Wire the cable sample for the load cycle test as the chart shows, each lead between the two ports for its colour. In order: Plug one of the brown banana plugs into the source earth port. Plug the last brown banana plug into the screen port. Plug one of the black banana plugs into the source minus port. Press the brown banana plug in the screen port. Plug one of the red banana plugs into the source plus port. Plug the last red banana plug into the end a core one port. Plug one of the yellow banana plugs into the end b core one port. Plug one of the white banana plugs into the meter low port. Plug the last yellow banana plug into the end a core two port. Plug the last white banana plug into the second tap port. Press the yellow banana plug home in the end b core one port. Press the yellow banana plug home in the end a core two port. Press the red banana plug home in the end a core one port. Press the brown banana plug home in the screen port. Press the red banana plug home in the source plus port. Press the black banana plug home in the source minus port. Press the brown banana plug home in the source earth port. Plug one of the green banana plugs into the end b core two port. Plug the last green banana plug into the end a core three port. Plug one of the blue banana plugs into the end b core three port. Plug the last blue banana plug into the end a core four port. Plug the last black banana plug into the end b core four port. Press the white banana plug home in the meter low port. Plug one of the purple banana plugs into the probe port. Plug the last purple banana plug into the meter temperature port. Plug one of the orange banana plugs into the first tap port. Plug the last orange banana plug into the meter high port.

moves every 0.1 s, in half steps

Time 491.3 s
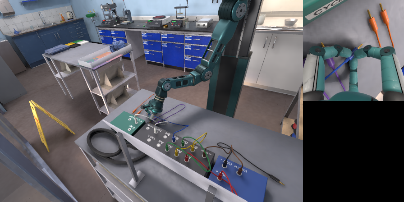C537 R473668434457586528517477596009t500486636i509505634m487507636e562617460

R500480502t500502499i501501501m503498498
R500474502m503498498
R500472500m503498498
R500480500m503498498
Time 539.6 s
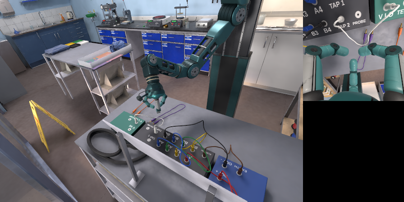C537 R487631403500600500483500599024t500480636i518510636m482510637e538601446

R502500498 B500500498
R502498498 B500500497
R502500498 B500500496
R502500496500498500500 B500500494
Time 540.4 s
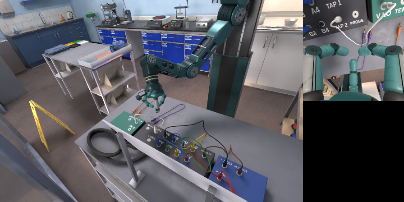C537 R486631404500600500484500599024t500480636i518510636m482510637e538601447

R511500485500496500500 B500500490
R511500485500496500500 B500500489
R511500485 B500500488
R513500483500496500500 B500500487
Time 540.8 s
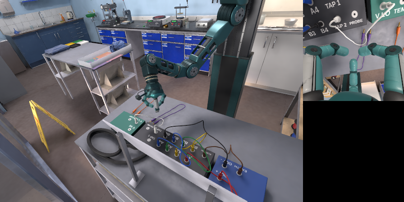C537 R486631405500600500485500599024t500480636i518510636m482510637e537601448

R516500481500496500500 B500500486
R516498479500494500500 B500500486
R516498477500494500500 B500500485
R518500475500494500500 B500500484
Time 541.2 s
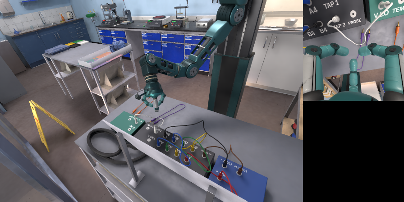C537 R485631406500600500485499599024t500480636i518510636m482510637e537601448

R518500475500494500500 B500500483
R518500475500494500500 B500500482
R520500473498494500500 B500500481
R520500471498494500500 B500500481
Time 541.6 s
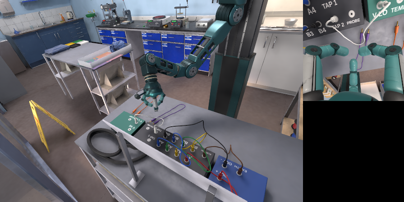C537 R485631406500600500486500599024t500480636i518510636m482510637e536602449

R522500470500492500500 B500500480
R525500468500492500500 B500500479
R525500466500492500500 B500500479
R525500466500492500500 B500500479
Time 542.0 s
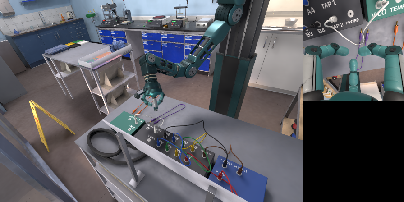C537 R484631407500600500486500599024t500480636i518510636m482510637e536602450

R525500466500492500500 B500500478
R525500466500492498500 B500500477
R525500464500492498500 B500500477
R527500462500492500500 B500500476
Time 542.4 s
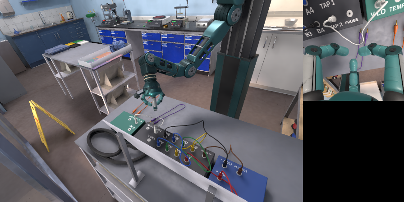C537 R484631408500600500487500599024t500480636i518510636m482510637e535602451

R527500462500490500500 B500500476
R529500462500490500500 B501500476
R529500460500490500500 B501500476
R529500458500492500500 B500500475
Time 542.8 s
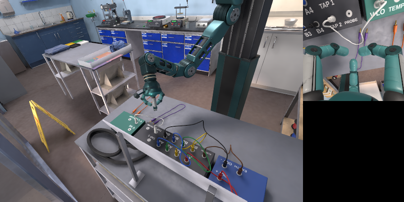C537 R484631408500600501487499599024t500480636i518510636m482510637e534602451

R527500460498492500500 B500500474
R529500460498490500500 B500500474
R529500458500490500500 B500500475
R529500458500490500500 B500500475
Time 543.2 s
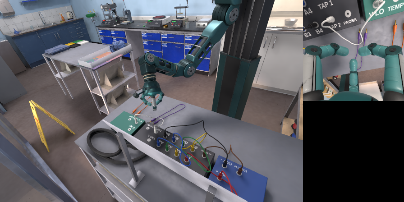C537 R483631408500600500488500599024t500480636i518510636m482510637e534602452

R532500456500490500500 B500500475
R532500456500490500500 B500500474
R529500458500490500500 B500500474
R529498460500490500500 B500500475
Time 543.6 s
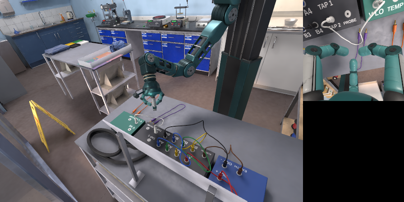C537 R483631408500600501488499599024t500480636i518510636m482510637e534602453

R529500458498490500500 B500500475
R532500456498490500500 B500500475
R529500458500490500500 B500500475
R529500458500490500500 B500500476
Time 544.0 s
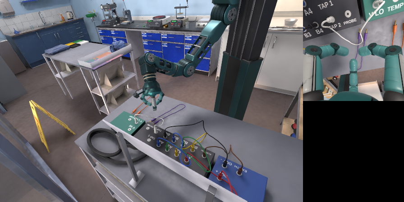C537 R483631409499600500488500599024t500480636i518510636m482510637e534602454

R529500458500490500500 B500500475
R529500460500490498500 B500500476
R527500460500490498500 B500500476
R529500460500490500500 B500500477
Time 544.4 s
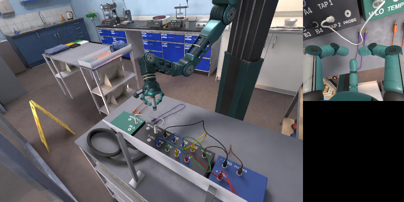C537 R483631409500600501488499599024t500480636i518510636m482510637e533602454

R529498460500490500500 B500500477
R527498460498492500500 B500500478
R527500462498492500500 B500500478
R527500464500492500500 B500500479
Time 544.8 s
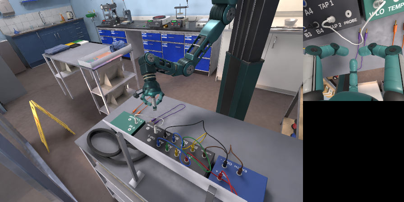C537 R484631408500600500488500599024t500480636i518510636m482510637e533602455

R525500464500490500500 B500500479
R525500464500490500500 B500500480
R525500466500492500500 B500500481
R523500466500492500500 B500500482
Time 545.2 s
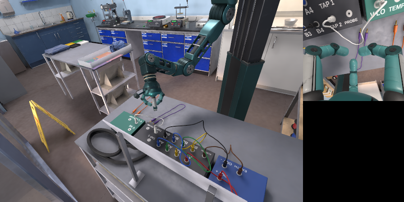C537 R484631408500600500487500599024t500480636i518510636m482510637e533601455

R523500468500492500500 B500500482
R522500470500494500500 B500500482
R520500471500494500500 B500500483
R520500471500492500500 B500500485
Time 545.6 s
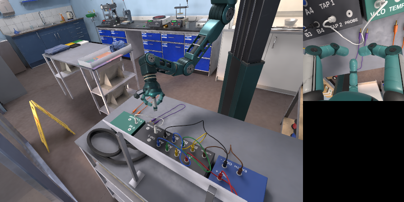C537 R484631408500600501487499599024t500480636i518510636m482510637e533601456

R520498471498494500500 B500500486
R520498473498494500500 B500500486
R518500475500494500500 B500500487
R516500477500494500500 B500500488
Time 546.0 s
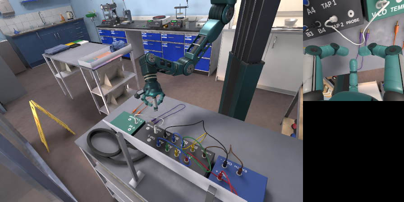C537 R485631407500600500486500599024t500480636i518510636m482510637e533601456

R514500479500496500500 B500500489
R514500479500496500500 B500500489
R514500481500494500500 B500500490
R513500483 B500500492
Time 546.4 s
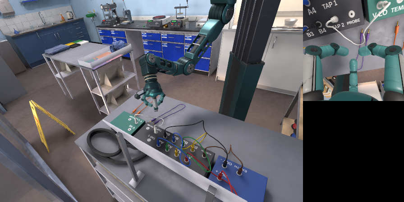C537 R485631406500600500486500599024t500480636i518510636m482510637e533600456

R513500485500496500500 B500500493
R511500485500496500500 B500500494
R509500489 B500500495
R507500490500498500500 B500500496
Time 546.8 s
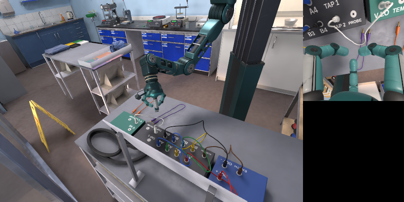C537 R485631405500600500485500599024t500480636i518510636m482510637e534600455

R507500490 B500500496
R505500492500498500500
R504500494
R504500494500498500500 B500500500
